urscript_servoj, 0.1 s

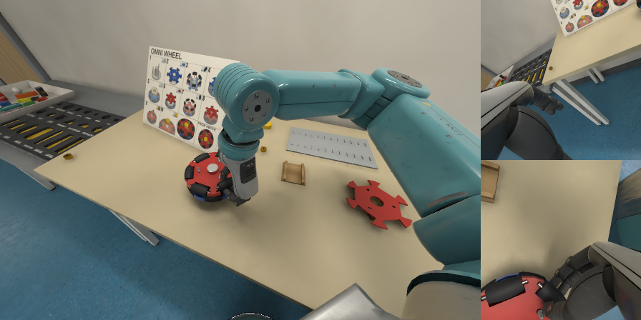R joints 109 35 -79 126 101 -91 -104, 427 -93 79, 58 27 -77, -77 -14 -63, 19, tips 16 29 125, 24 63 125, 7 62 126. L joints -5 65 79 131 99 -112 13, 314 440 173, 0 0 -100, -99 17 0, 96, tips 15 13 123, 24 -101 126, 6 -106 125. Torso joints 177. Base. Head -23 44. Camera 202 -31 383, 66 -27 -70, -38 -92 0
servoj([1.9076, 0.6132, -1.3868, 2.1996, 1.7553, -1.5875, -1.8125]) # right
rq_move(204) # right
set_thumb([0.016, 0.029, 0.125]) # right
set_index([0.024, 0.063, 0.125]) # right
set_middle([0.007, 0.062, 0.126]) # right
servoj([-0.0914, 1.1407, 1.3811, 2.2920, 1.7294, -1.9554, 0.2294]) # left
rq_move(0) # left
set_thumb([0.015, 0.013, 0.123]) # left
set_index([0.024, -0.101, 0.126]) # left
set_middle([0.006, -0.106, 0.125]) # left
set_torso([0.177])
set_base([0.000, 0.000, 0.0000])
set_head([-0.3935, 0.7733])

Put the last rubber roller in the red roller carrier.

servoj([1.9050, 0.6177, -1.3882, 2.2000, 1.7529, -1.5870, -1.8172]) # right
rq_move(244) # right
set_thumb([0.016, 0.034, 0.123]) # right
set_index([0.024, 0.062, 0.124]) # right
set_middle([0.007, 0.059, 0.124]) # right
set_index([0.024, -0.106, 0.124]) # left
set_head([-0.3907, 0.7734])
